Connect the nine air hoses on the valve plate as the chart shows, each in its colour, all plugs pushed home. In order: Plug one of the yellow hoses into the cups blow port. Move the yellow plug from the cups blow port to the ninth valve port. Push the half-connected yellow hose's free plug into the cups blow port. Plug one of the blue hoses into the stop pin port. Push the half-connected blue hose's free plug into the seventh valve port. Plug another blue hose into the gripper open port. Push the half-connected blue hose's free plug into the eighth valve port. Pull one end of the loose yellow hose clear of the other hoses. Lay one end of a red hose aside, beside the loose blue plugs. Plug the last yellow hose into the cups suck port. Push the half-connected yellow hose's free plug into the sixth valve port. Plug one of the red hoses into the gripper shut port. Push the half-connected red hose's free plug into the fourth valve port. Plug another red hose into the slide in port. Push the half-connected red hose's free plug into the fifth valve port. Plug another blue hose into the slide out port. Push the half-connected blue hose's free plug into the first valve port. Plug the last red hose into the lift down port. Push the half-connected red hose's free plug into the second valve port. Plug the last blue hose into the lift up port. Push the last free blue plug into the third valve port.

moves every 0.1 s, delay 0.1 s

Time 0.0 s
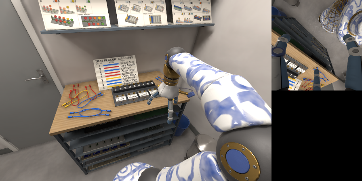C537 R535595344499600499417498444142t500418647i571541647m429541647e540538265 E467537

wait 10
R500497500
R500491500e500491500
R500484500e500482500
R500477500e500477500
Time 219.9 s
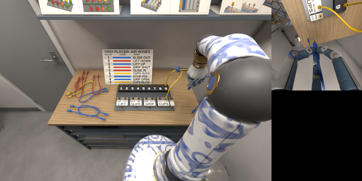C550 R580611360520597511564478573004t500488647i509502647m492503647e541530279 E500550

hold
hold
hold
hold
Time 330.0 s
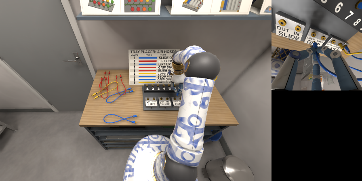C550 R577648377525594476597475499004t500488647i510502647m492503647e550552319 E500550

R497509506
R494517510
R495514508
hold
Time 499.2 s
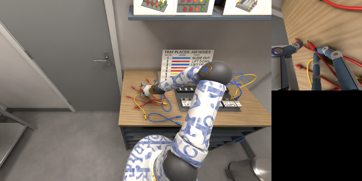C550 R518674396464574556543567439031t500451647i510505648m490505648e572564321 E500550

hold
R501500501500500501500
hold
hold
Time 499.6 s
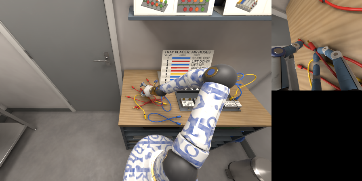C550 R518674396463574557542568440031t500451647i510505648m490505648e573565321 E500550

hold
hold
hold
R500501499507500504500e518514499
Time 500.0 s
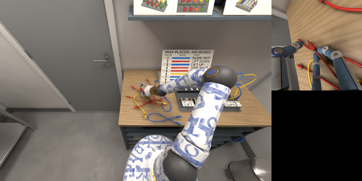C550 R518674396463574557542568440031t500451647i510505648m490505648e573565321 E500550

R501502498512500508500
R502500498510500507500
hold
R499500500
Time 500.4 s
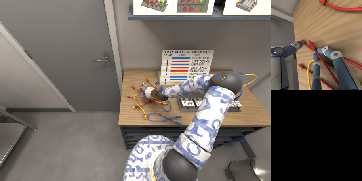C550 R518674396458563565536577448031t500451647i510505648m490505648e583573320 E500550

hold
Rt500507500
Rt500508502
hold
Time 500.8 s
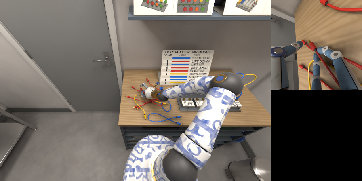C550 R518674396458563565536578448029t500454647i510505648m490505648e584573320 E500550

Rt500508502
Rt500510500
Rt500511500
Rt500511499
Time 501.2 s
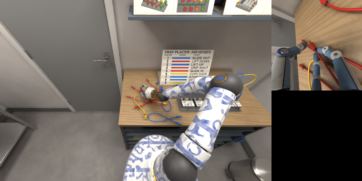C550 R518674396458563565536578448022t500465649i510505648m490505648e584573320 E500550

Rt500511499
Rt500511498
hold
Rt500504499
